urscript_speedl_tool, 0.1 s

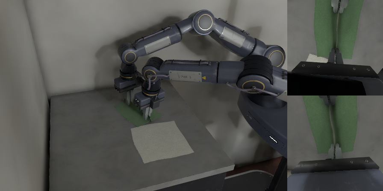R -59 608 886, 0 100 0, -81 0 -59, 3. L 16 607 786, -10 99 13, 81 0 59, 3. Camera 1506, 0 55 84, 100 -1 0

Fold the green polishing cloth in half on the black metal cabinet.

speedl(in_tool([0.000, -0.006, -0.049, -0.09, -0.01, 0.00]), a=5) # right
rq_move(248) # right
speedl(in_tool([0.009, 0.001, -0.049, 0.13, 0.00, 0.02]), a=5) # left
rq_move(254) # left
